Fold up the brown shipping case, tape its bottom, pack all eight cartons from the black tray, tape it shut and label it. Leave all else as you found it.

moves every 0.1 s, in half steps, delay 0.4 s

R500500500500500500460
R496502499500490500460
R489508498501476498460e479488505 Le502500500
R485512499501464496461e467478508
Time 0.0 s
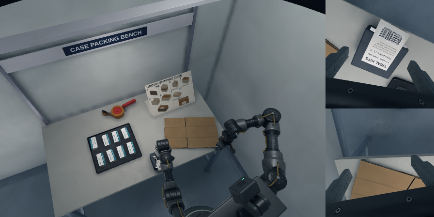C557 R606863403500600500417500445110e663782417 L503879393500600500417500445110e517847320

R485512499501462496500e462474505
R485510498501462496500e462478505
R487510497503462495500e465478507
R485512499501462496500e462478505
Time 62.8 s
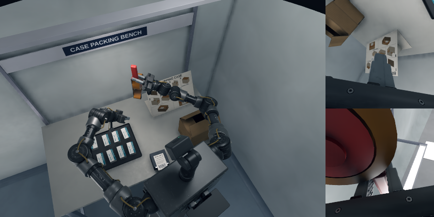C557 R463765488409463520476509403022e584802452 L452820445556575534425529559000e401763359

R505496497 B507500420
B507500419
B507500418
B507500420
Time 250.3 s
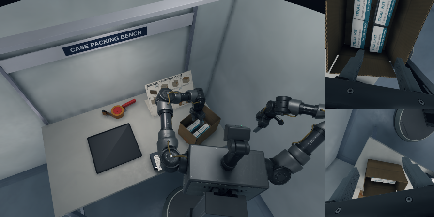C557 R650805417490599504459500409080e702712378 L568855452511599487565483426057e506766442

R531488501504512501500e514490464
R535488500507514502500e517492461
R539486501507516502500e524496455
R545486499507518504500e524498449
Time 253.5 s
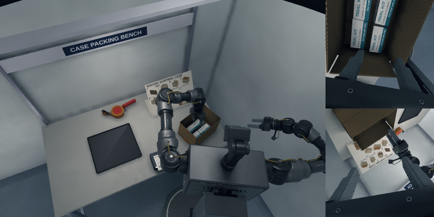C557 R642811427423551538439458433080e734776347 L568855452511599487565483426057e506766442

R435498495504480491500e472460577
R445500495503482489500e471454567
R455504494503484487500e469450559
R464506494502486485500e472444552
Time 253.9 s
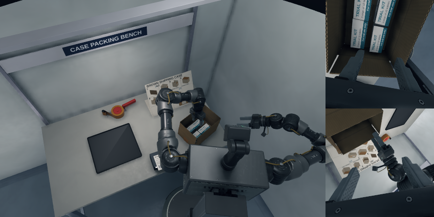C557 R622810428418551525452461422080e728773370 L568855452511599487565483426057e506766442

R472506495502486485500e466444547
R478506495504488484500e470440538
R486508495504490484500e472446529
R491508496504492484500e471448526
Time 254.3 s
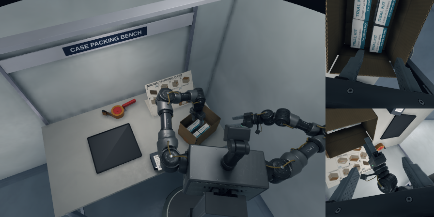C557 R612811427420558516458466415080e721763382 L568855452511599487565483426057e506766442

R496508499502494485500e476448520
R500506502503496487500e475454516
R502504501503496487500
R504504501503498489500e483466508
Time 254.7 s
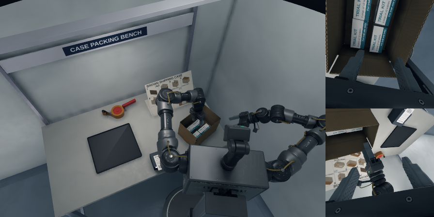C557 R609812426426566512462473411080e715752389 L568855452511599487565483426057e506766442

R504504501502498491500
R502502501501498494500e489478505
R502502501501498496500e491484504
R502500500501500498500
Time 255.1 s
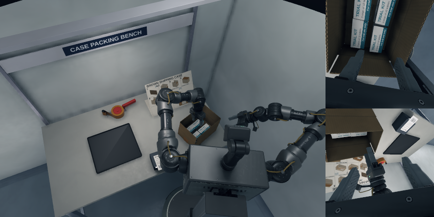C557 R609813426431572512462478410080e712745391 L568855452511599487565483426057e506766442

R500500500
hold
R500500500
hold
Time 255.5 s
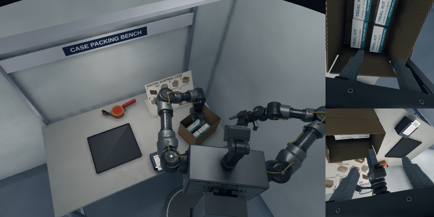C557 R610814426434574512462481409080e709740392 L568855452511599487565483426057e506766442

hold
hold
hold
R502500500
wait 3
R498508509500502498530 L497500495500484500519
R496514516499504494500 L492500492498468500500
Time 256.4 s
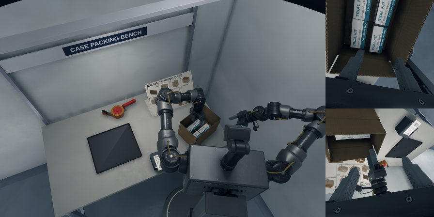C557 R610814426434574512462481410080e709740392 L568855452511599487565483426057e506766442

R495516520496504493500 L489500490499462502500
R493514520496504493500 L489498490499462502500e481502498
R497516519498506492500 L489498490499460502500e480504501
R498516517498506492500 L492498492499460502500e481504498
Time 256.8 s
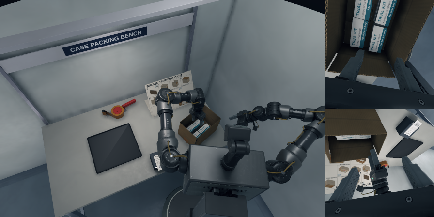C557 R610816428436576512460481410084e708740394 L567855451512599488573483433058e504767442

R498514519498504492500e478492520 L492498492499462502500
R497512519498504492500 L492498492498462500500
R494512518498504492500 L492498494498462500500
R496518516496506493500 L490504492499462502500
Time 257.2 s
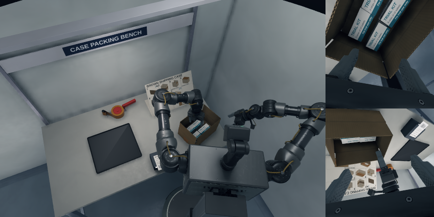C557 R609819432440579513456481412110e703740398 L565855449514599491589484457076e499768441

R497516519497506495500 L490500492499462502500
R498516519499504494500e491504513 L491498488498460500500e485492498
R497518519499504494500e478500518 L491498488498460500500e483488498
R495516520499504494500 L489498488498462499500e481496498
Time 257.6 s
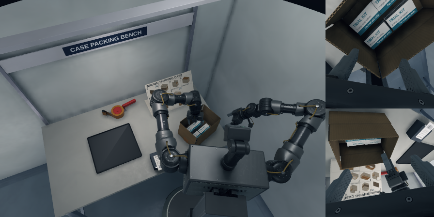C557 R608822436445583513452482414110e698738402 L563854448515599494597484483076e496769441

R493516520499504494500 L487500489498462499500
R495516520499504494500 L487500489498462499500
R497516519499504494500 L489500490498462499500
R498516519499506494500 L492498492498460499500
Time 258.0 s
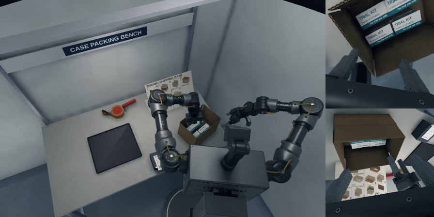C557 R608825440449585513449483416110e694739406 L561854446516599497598485512076e493768440

R498516519498506492500 L491498490498460499500
R498516517498506492500 L489500490498462499500
R494516518498504492500 L487500489498462499500
R495516520498504492500 L487498491498462499500
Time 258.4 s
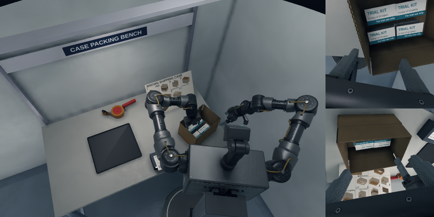C557 R607828444452587514446484417110e690739409 L559854444517598500592484535076e490769439

R497516521499506494500 L489498490498462499500
R497516521499506494500 L489498490497462497500
R497516521499506494500 L491500490495462497500
R497516519498504492500 L489500490495462495500
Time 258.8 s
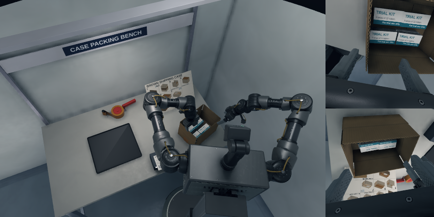C557 R606832448458589514443485419110e685740412 L557854442518598503578484560076e486771438

R497516519500504492500 L487500491497460495500e486498495
R495516522500506492500 L487498491497462495500
R497516519499506494500 L489496490497462497500
R498516519499506494500e472504513 L489496490495462495500
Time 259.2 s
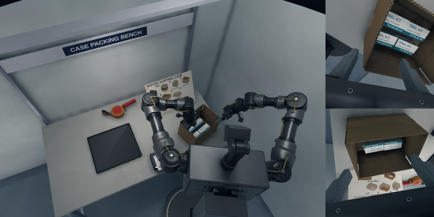C557 R605835452462591514439487422110e680741415 L555854440519598506558484580076e483772438

R499516521499504494500e472500511 L489500488495462495500
R497516521499504494500 L487500489497462495500e490494494
R495514520499504494500 L486500487497462495500e495478497
R494514518501504494500 L489498490497462495500
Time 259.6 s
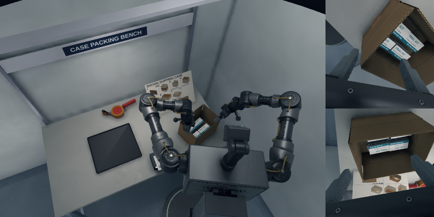C557 R604839457468594515435490425110e673743418 L552853438521597509530485594076e479772436

R498516517501504494500 L491500490495462495500
R498512517501506494500 L494496493494462493500
R500514516499506494500 L492498492494462491500
R498514517499506494500 L490498492496462493500
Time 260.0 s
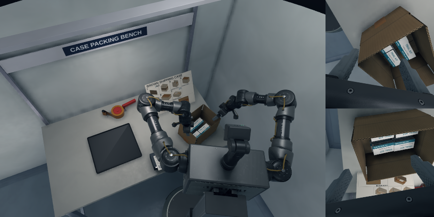C557 R603843461472595515432492427110e667744421 L549854435521597513502487599076e477770436

R496514517500506492500 L489500490496462493500
R497514519500506492500 L489500490496462493500
R498514519500506492500 L489498490494462491500
R498516519499506494500 L490498492494462491500
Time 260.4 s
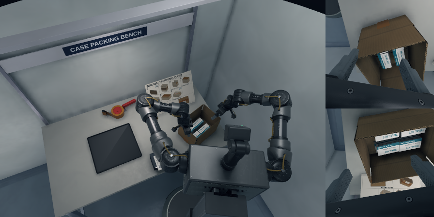C557 R603845464476596515430494429110e663745422 L548853434523596515477491597076e475770435

R497516519499506494500 L490498492496464493500
R496514517501504494500 L492500492497466495500e499496502
R497508511501502496500 L495500495497476497500e500494502
hold
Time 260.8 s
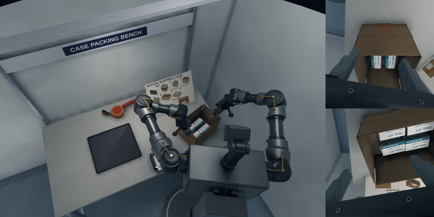C557 R603849469483597515426498433110e656748424 L546853432524595518448497585076e472771433

hold
hold
hold
hold
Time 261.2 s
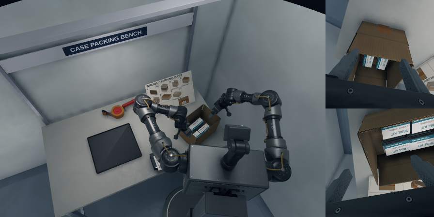C557 R602851471486598516425500434110e652750425 L544853431523595520434500575076e472771433

R500500500
L502498500
hold
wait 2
R497532495500502500500 L510538508500502500500
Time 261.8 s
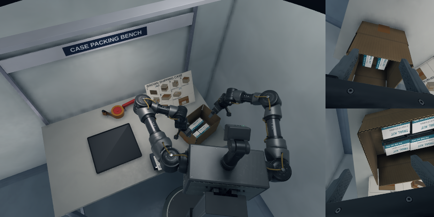C557 R602851471486598516425500434110e652750425 L544853431523595520434500575076e472771433

R494566491 L518578516
R493588489500504498500e492574508 L521602519500502500500
R492582492e493572506 L522594521500504498500e508572492
R486552485500502500500 L521560519e513546495
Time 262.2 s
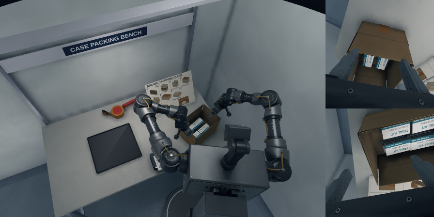C557 R602851471486598516425500434110e652750426 L545853431523595520434500576076e473771434

R479516481 L523520519502500500500e517514504
R475500475 L525500517504500499500
R475500475 L527498518503500497500
R474506478 L529502524506500492500
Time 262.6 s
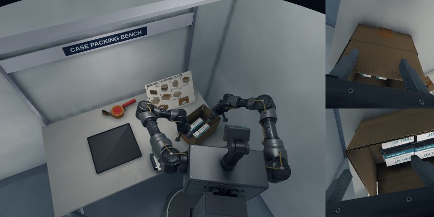C557 R600868469487598516423500436110e650763427 L549872435524595519436501577076e475786433

R472510478 L532512529509500487500
R467516473 L535524533512500483500
R463526468 L537536532516500480500
R461536466 L529544524519500477500
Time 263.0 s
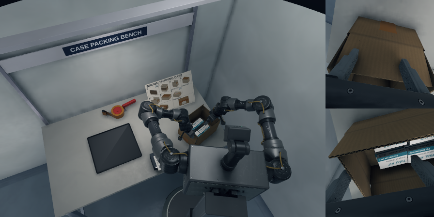C557 R595869464487598516423501436110e648765427 L555873440526594522436500577076e479788434

R466542469 L521548518517500477500
R474544478 L511548510513500485500
R481544482 L505546505506500492500e490538478
R487550489e491552496 L502532501
